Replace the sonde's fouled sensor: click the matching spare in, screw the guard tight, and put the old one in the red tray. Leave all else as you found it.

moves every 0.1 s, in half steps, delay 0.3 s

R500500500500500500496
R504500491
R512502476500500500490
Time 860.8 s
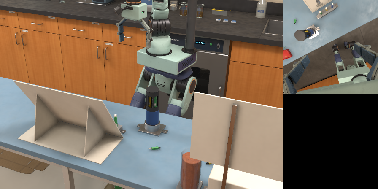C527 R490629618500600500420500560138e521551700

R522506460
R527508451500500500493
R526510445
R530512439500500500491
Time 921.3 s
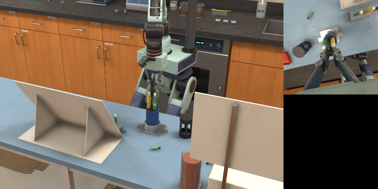C527 R511672585501600501409500540013e516566665

R500492498
R500490500
R500488500
R500488500
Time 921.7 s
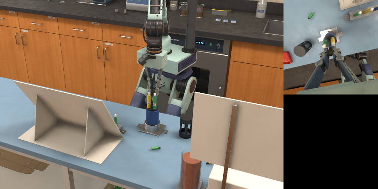C527 R511670585501600501409500540013e516565666

R500490502
R500490502
R500490500
R500490500
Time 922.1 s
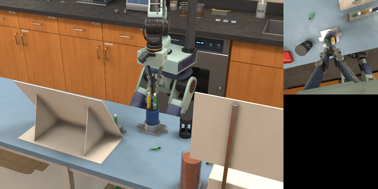C527 R511667585501600501409500540013e516565667

R500490500
R500490500
R500492500
hold
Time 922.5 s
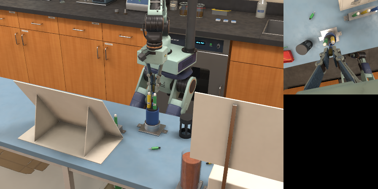C527 R511665585501600501409500540013e516564668

hold
hold
R509490504
R518480509
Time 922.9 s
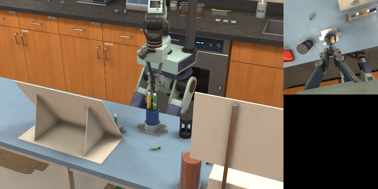C527 R511664585501600501409500540013e516564668

R529474507
R538476503498498501500
R546482499490490500500
R553490493482484498500
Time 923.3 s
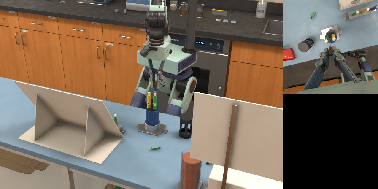C527 R514661587501600501409500540013e517563669

R559498486478480497500
R561506478478478497500
R566510473478478497500
R571512472476480496500
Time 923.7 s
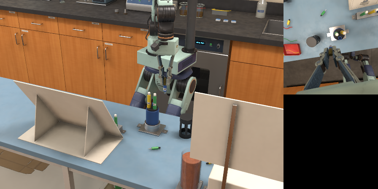C527 R524658586501600491405504532013e520560675

R577512472476480496500
R577512472476480496500
R577512472478480497500
R575512473478480497500
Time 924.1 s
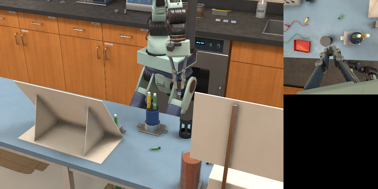C527 R539660580506597475402510515013e523558678

R577512472478478497500
R577512472478478497500
R582514471476480496500
R581518473476480496500
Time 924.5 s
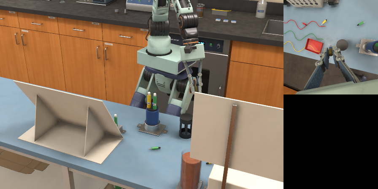C527 R557663574513591461401514498013e525559677

R576522476478480497500
R572526477478478497500
R564536477478480497500
R557550479476480496500
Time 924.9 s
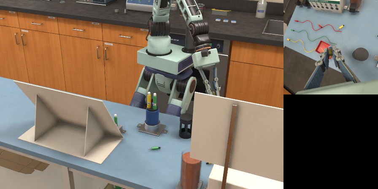C527 R574666567522583449403514480013e529561673

R544562480476480496500
R531566485478478497500
R519568490478478497500
R509566496478480497500
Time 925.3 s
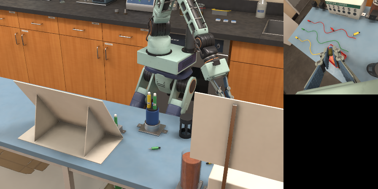C527 R588675563533573440408511463013e534566666

R504564499478480497500
R500560498478480497500
R498554500482484498500
R500548502490490500500
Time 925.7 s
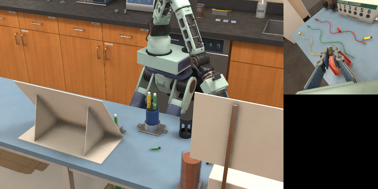C527 R592688561543563435414506449013e533576654

R500540500496496501500
R498534500
R498520501500500500500
R500506500
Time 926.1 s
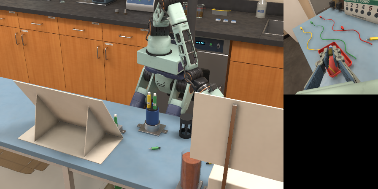C527 R592701561552554434421500439013e531586645

hold
R500500500
hold
R500502500
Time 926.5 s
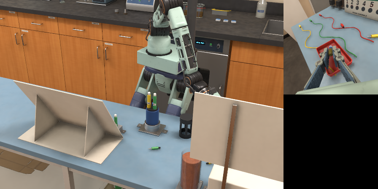C527 R592704561552554433421500438013e531590642

R500504500
R498504500
R498504500
R500506498
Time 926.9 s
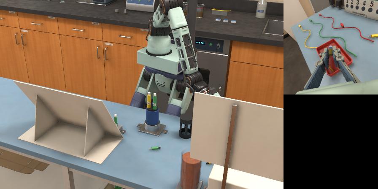C527 R592705561552554434421500439013e531590642

R500506498
R500506500
R500506500
R500504500
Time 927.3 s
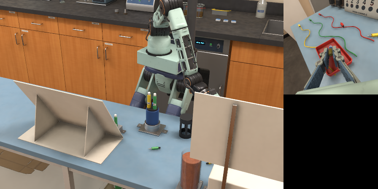C527 R592706561552554434421500438013e531591642

R500504500
R500504502
R500504500
hold
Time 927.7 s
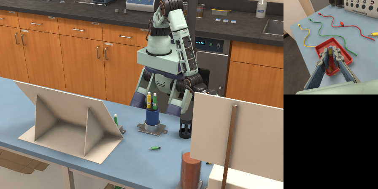C527 R592707560552554433421500439013e531592641

hold
R500502500500500500517
hold
R500500500
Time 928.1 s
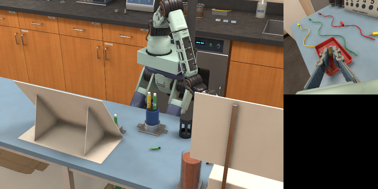C527 R592707561552554433421500438013e532592641

hold
hold
hold
hold
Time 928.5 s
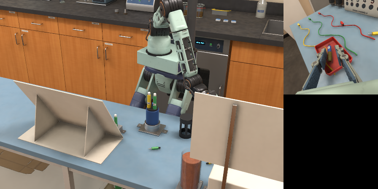C527 R592707561552554433421500439030e532593641

hold
hold
hold
R500484500
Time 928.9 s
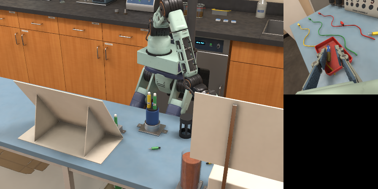C527 R592707561552554433421500439030e532593641

R500468500
R500456502
R500452502
R500446500502500500500
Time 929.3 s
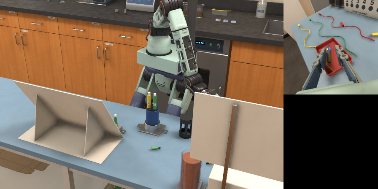C527 R592705560552553433421500439030e531592641

R500440500504502501500
R498438501508508500500
R498436501514514501500
R494430500518516502500
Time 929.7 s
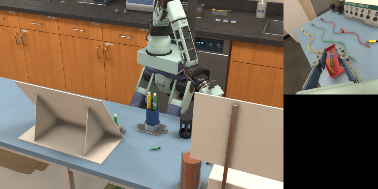C527 R592694561551554434421500439030e529584647

R487424501520518503500
R479424501518518502500
R473424501518516502500
R460428504518516502500
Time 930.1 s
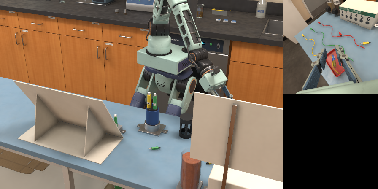C527 R591679561544562435415506448030e529573657

R449432508518516502500
R437442511518516502500
R424450514518518502500
R413466517518518502500
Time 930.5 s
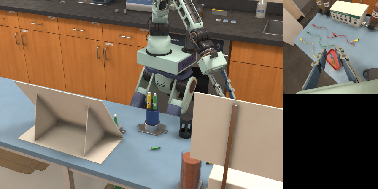C527 R583663562535571439409510460030e526564668

R406476520518516502500
R401488518518516501500
R399494518518518502500
R397500517520518503500
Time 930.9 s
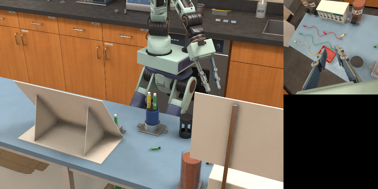C527 R566653566525580446404513474030e519559677

R397504517520516503500
R394508519520516503500
R394506519518518502500
R394504521518518502500
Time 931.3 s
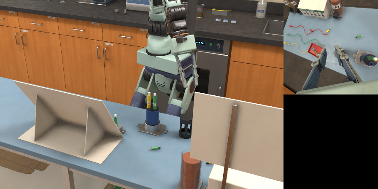C527 R544652570518587455402515489030e514557681

R394504521518516502500
R396502521520516503500
R398498520519518505500
R402498519519518505500
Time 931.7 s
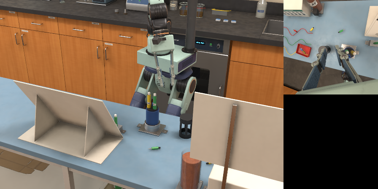C527 R521653575512593465401514504030e509557682

R405500517518518502500
R403500517518518502500
R399500518517516504500
R404500519518516502500
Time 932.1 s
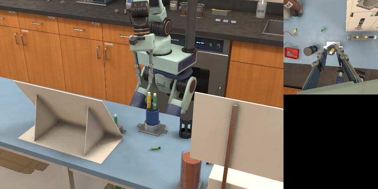C527 R501652579507597476402511516030e504559680

R406502520518518502500
R407506518519518505500
R411510517517516504500
R418522513510508502500
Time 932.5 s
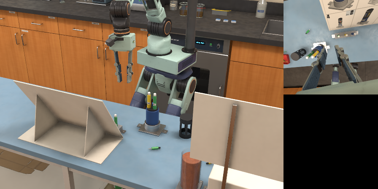C527 R480652583503599489405506530030e498564674

R427536511504502501500e460528488
R440548508
R455556505
R470564505
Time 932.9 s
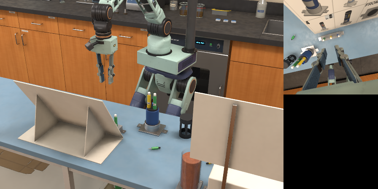C527 R458656587501600501409500540030e491571668

R480566505
R490564506
R499558504
R501552502
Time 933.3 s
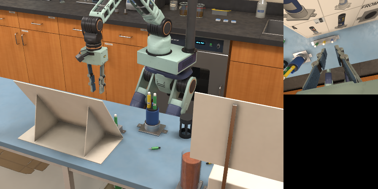C527 R449669588501600501409500540030e484576666

R500548500
R500544500
R500534500
R502520500
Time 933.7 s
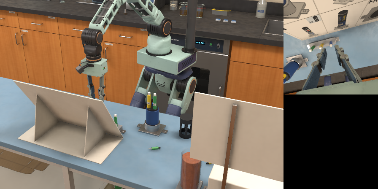C527 R448682589501600501409500540030e482579664

hold
hold
hold
R498502500
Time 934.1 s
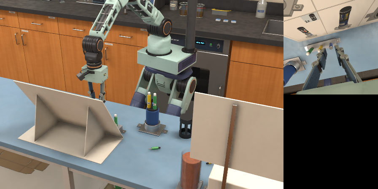C527 R449688589500600501409500540030e481582662

R500508500
R500510502
R500512500500500500497
R500512500
R500512500
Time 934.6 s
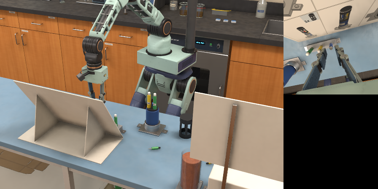C527 R449688589500600501409500540030e481582662

R500510500
R500512500
R500512500
R500512500
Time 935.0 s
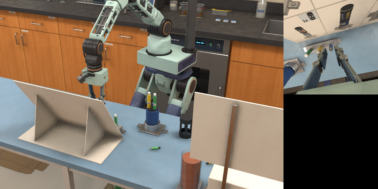C527 R449691589500600501409500540027e480583661

R500512500
R500512500
R500510500
R500512500
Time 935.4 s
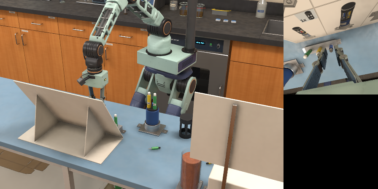C527 R449694589500600501409500540027e480584661

R500512500
R498512500
R498512500
R498512500
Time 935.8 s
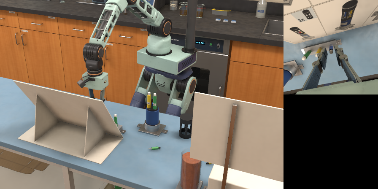C527 R449697589500600501409500540027e479585660

R500508500
hold
hold
R501500502
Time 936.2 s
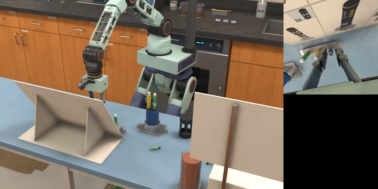C527 R448699589500600501409500540027e479586659

R501500504500500500493
R501500504
hold
hold
R500500500500500500480
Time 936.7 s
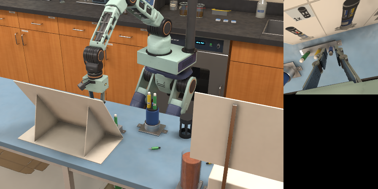C527 R448699589500600501409500540026e479586659

hold
hold
hold
hold
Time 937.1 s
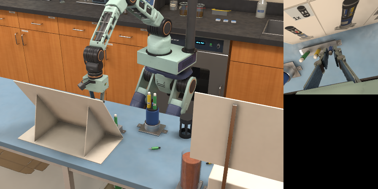C527 R449699589500600501409500540014e479586659

hold
R500494498
R500488498
R500482500
R500478500
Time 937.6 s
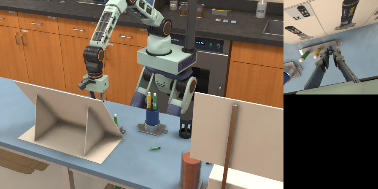C527 R449699589500600501409500540013e479586659

R500472502
R500468502
R500464500
R500462500
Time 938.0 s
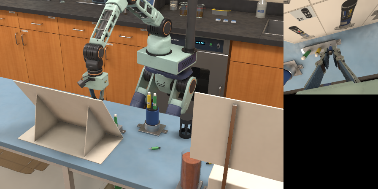C527 R449696589500600501409500540013e480584660

R500456500
R502452500
R504448499
R506446500
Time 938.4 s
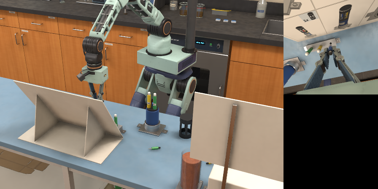C527 R449689589500600501409500540013e481581662

R510446500
R510444500
R515442500
R519442499
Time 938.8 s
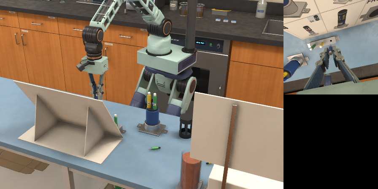C527 R449677589500600501409500541013e483577665

R526442496
R530444495
R538450497
R548454498
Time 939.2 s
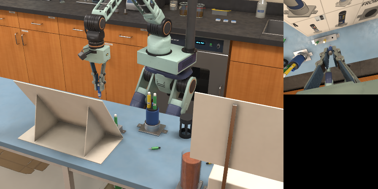C527 R453664589500600501409500540013e487573668

R556462498
R563468497
R567478496
R569484497
